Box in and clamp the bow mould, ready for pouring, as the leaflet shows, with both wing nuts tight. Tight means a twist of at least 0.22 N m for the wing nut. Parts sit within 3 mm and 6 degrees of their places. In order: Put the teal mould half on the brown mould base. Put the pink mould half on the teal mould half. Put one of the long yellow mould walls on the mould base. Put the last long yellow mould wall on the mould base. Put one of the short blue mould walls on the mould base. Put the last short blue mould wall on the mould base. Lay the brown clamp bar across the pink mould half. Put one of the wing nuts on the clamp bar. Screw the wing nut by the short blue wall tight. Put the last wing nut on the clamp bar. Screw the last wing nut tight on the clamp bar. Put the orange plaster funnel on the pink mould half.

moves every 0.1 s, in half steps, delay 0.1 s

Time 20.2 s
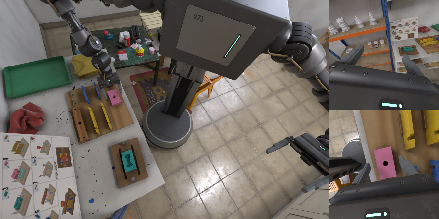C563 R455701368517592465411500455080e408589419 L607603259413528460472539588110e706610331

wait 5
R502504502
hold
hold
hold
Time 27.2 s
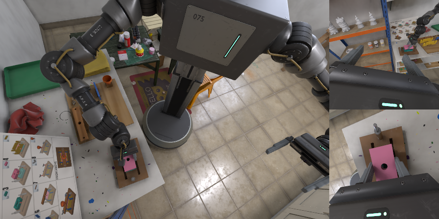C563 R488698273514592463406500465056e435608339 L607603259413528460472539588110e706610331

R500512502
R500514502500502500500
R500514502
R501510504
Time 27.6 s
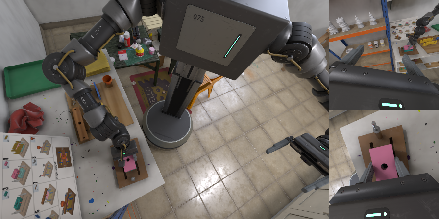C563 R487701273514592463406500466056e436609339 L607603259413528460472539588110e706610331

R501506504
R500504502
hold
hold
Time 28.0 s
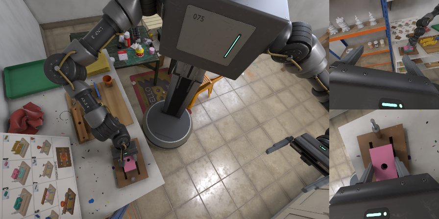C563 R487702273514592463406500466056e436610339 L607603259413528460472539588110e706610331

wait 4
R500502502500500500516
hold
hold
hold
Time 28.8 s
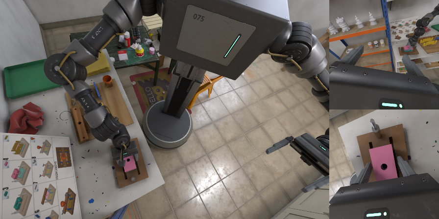C563 R487702273514592462406500466072e436610339 L607603259413528460472539588110e706610331

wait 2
R501490504
R501476504500500500497
R494456511500500500507
R488446526500498500504
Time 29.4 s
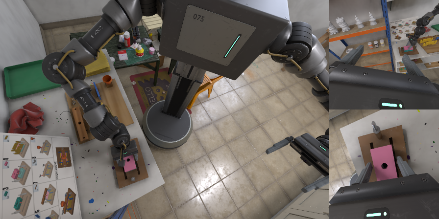C563 R488699273514592462406500466069e436609339 L607603259413528460472539588110e706610331

R471448554
R455462581500496500490
R443478597500496500500
R439490604500496500500
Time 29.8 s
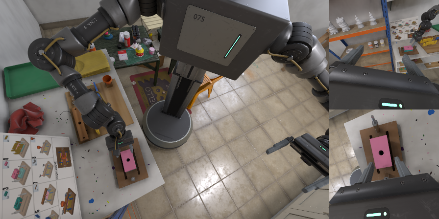C563 R481690284514592462407500464059e427603346 L607603259413528460472539588110e706610331

R439498606500496500500
R441502605500494498493
R441504607
R439502608500496500495
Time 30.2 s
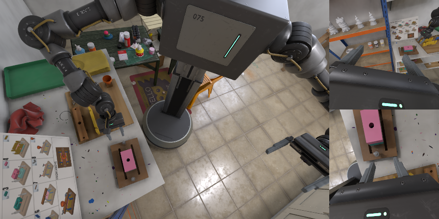C563 R469689304516591463408500461052e415600366 L607603259413528460472539588110e706610331

R439502606498496500500
R439504606498494500496e473466606
R441504605
R441504603500496500497
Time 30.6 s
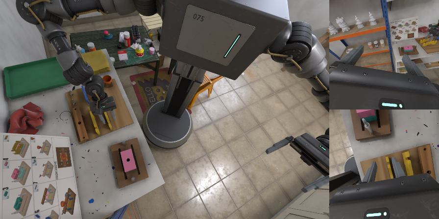C563 R457689325517591463409500458043e408595389 L607603259413528460472539588110e706610331

R442506601500496498500
R447508592500496498497
R457512578500496500500
R466516561500496500497
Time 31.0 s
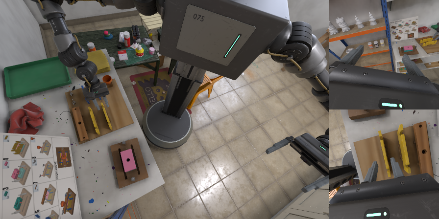C563 R446690343518591463410500456037e406587410 L607603259413528460472539588110e706610331

R478516538
R489516520
R497512509
R499508506
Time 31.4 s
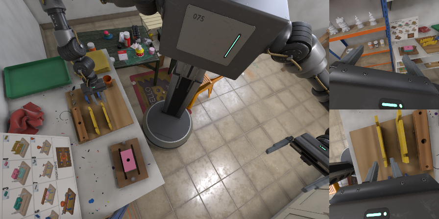C563 R442693350519591463411500455034e407585416 L607603259413528460472539588110e706610331

hold
hold
hold
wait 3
R502508502500500500503
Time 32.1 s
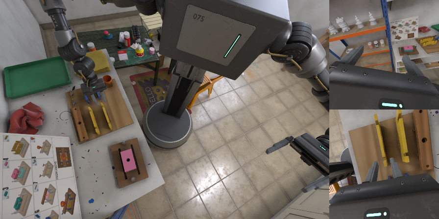C563 R442693350519591463411500455034e407585416 L607603259413528460472539588110e706610331

R502518502500500500494
R502532502
R500542500498500500491
R500546500
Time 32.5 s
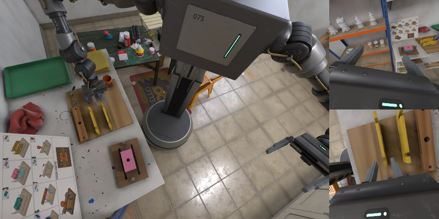C563 R442697350519591463411500455029e407587415 L607603259413528460472539588110e706610331

R500542502
R502532502
R500522502
hold
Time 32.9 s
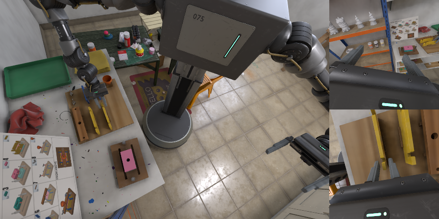C563 R442705350519591463411500455026e407592411 L607603259413528460472539588110e706610331

hold
hold
R500502502500500500475
hold
hold
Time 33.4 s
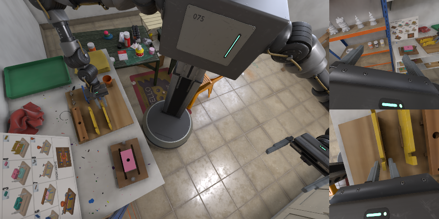C563 R442705350519591463411500455021e407592410 L607603259413528460472539588110e706610331

R500500502
hold
hold
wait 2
R500492502
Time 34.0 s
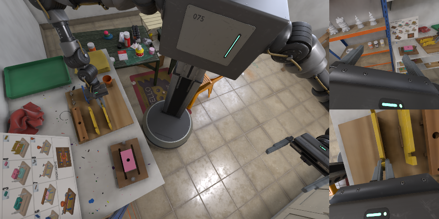C563 R442705350519591463411500455009e407592410 L607603259413528460472539588110e706610331

R502478502
R502456502
R508438497
R517420483500502500500
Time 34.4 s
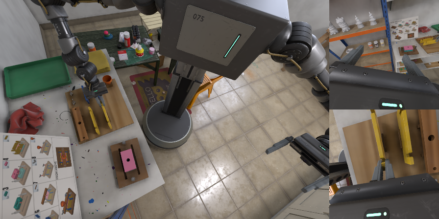C563 R442699349519591463411500455009e407590412 L607603259413528460472539588110e706610331

R533414466
R548424447500504500500
R560442433500504500500e493512432
R570462421500504500500e495526397
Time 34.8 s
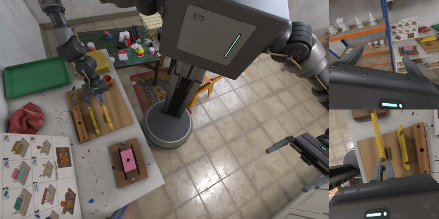C563 R449684342518591463410500457009e407585414 L607603259413528460472539588110e706610331

R573474415500504500500
R575484414500504500500
R577488414500506500500
R577490414
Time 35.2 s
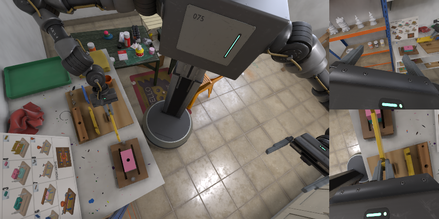C563 R463679325517591462409500459009e406590394 L607603259413528460472539588110e706610331

R577490414498506500500
R577496414e547516360
R575506414500506500500
R570528421500504500500
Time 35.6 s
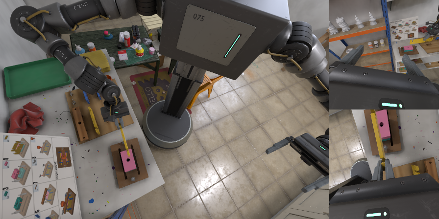C563 R478677308515591461407500462009e413595368 L607603259413528460472539588110e706610331

R565548430500504500500
R550570447
R531582466498502500500
R514580485
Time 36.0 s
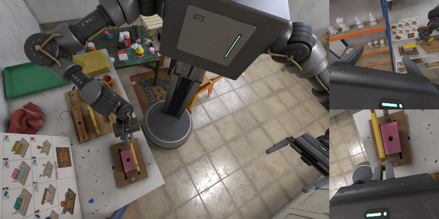C563 R489687294514591462406500465009e424602349 L607603259413528460472539588110e706610331

R504566497
R500546502
R499528504
R501512504
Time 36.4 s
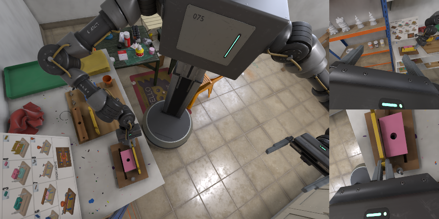C563 R490699293514591461406500465009e428611349 L607603259413528460472539588110e706610331

R499508504
hold
hold
hold
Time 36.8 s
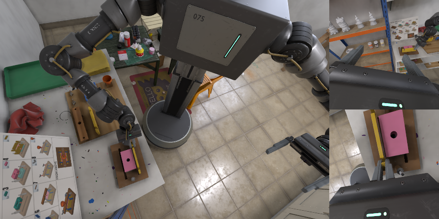C563 R490700293514591461406499465009e429612350 L607603259413528460472539588110e706610331

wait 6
R499502504500502498500
R497502505
R495506505
R495510505
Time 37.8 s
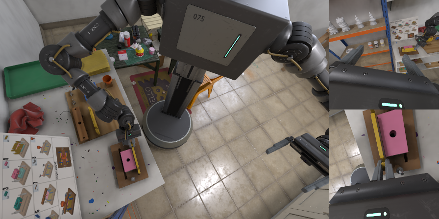C563 R490701293514591461406500466009e428612351 L607603259413528460472539588110e706610331

R497516505
R499516504
R500514502
R501514504
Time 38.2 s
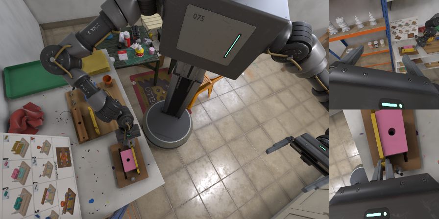C563 R489703293514591461406500466009e428613352 L607603259413528460472539588110e706610331

R501516504
hold
hold
hold
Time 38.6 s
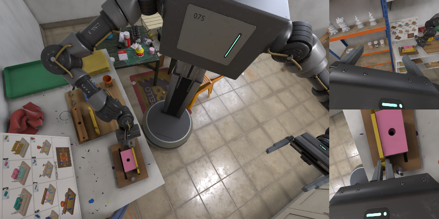C563 R489703293514591461406500466009e428614352 L607603260413528460472539588110e706610331

R499516504
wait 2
R499506504e504496489
R499498504
R499492504
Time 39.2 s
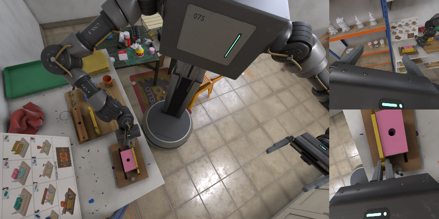C563 R489703293514591461406500466009e428613351 L607603260413528460472539588110e706610331

R501486504
R503486504
R503492504
R500498502
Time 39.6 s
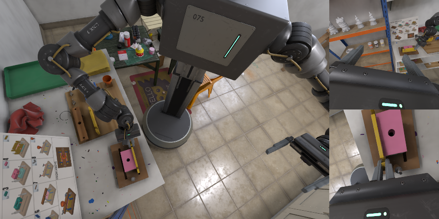C563 R489701294514591461406500466009e428612351 L607603259413528460472539588110e706610331

R500500500
hold
hold
hold
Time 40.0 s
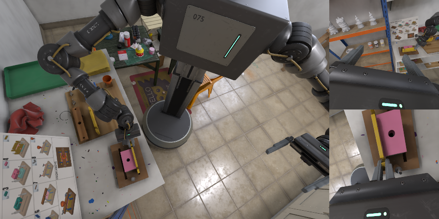C563 R489700293514591461406500466009e428611351 L607603259413528460472539588110e706610331

hold
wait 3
R502502502
R502504500
R502508498
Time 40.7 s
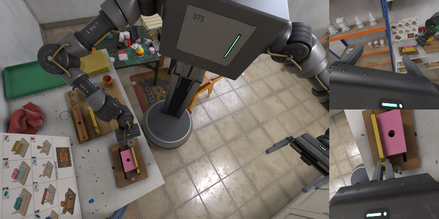C563 R489700293514591461406500466009e428611351 L607603259413528460472539588110e706610331

R502512498500498500500
R502516500
R500516502
R501514504
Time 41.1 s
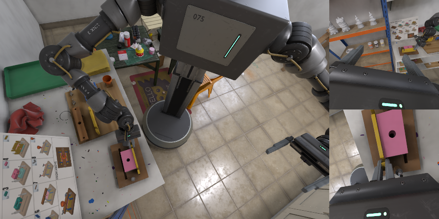C563 R489702292515591461406500465009e428612350 L607603259413528460472539588110e706610331

R501514504
R501516504
R501516504500500500500
hold
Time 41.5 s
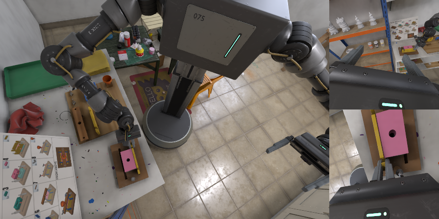C563 R489703292514591461406500465009e429613350 L607603260413528460472539588110e706610331

hold
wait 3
R499508504
R499498504
R499492504
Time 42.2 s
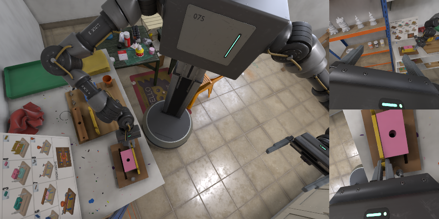C563 R489703292514591461406500465009e429613350 L607603259413528460472539588110e706610331

R501486504
R500486502
hold
hold
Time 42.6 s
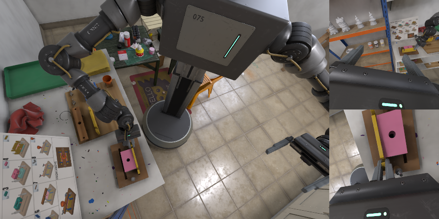C563 R489701293514591461406500465009e428612350 L607603259413528460472539588110e706610331

R500500502
hold
hold
hold
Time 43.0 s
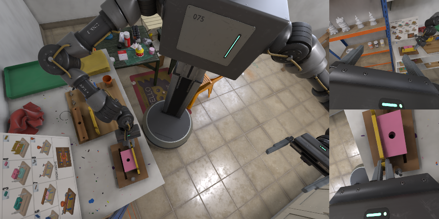C563 R489701292514591461406500465009e428612350 L607603259413528460472539588110e706610331

hold
hold
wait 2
R503506504
R503512504
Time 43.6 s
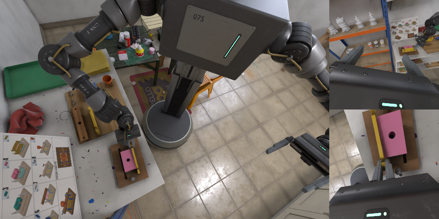C563 R489700292514591461406500465009e428612350 L607603259413528460472539588110e706610331

R503516504
R501518504
R500516502
R501514504
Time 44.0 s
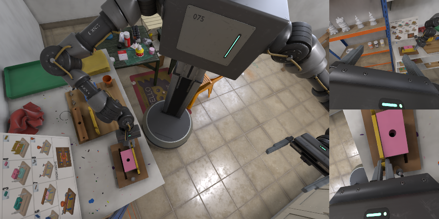C563 R489703292514591461406500465009e429613351 L607603259413528460472539588110e706610331

R501516504
hold
hold
hold
